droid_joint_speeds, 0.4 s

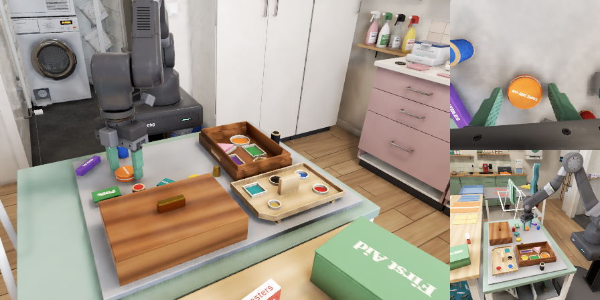R joints 17 46 85 0 49 37, 534 -215 34, 0 0 -100, 81 58 0, 62. Torso joints 455. Base. Camera 1202 -292 435, -79 39 -48, 43 90 2

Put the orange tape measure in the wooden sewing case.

[0.00, 0.00, 0.00, 0.00, 0.01, 0.00, 0.63, 0.000, 0.000, 0.000, 0.000]
